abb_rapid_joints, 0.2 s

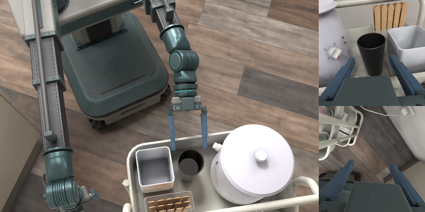R joints 13 119 166 0 -90 -13, 718 -323 655, 0 0 -100, 0 -100 0, 80. L joints -7 21 56 33 -26 -36, 728 24 805, 86 -35 -37, -38 -93 0, 77. Torso joints 405. Camera 919 -165 1707, -34 17 -92, 44 90 0
T_ROB_R: MoveAbsJ [12.9,118.6,165.9,0.0,-90.0,-12.9], vmax, fine, tool0;
T_ROB_R: g_MoveTo 80.0;
T_ROB_L: MoveAbsJ [-7.5,20.7,55.8,32.7,-26.0,-35.6], vmax, fine, tool0;
T_ROB_L: g_MoveTo 77.0;
Set_torso [404.7];

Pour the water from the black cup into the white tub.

T_ROB_L: MoveAbsJ [-8.0,30.1,65.0,30.4,-26.5,-33.4], vmax, fine, tool0;
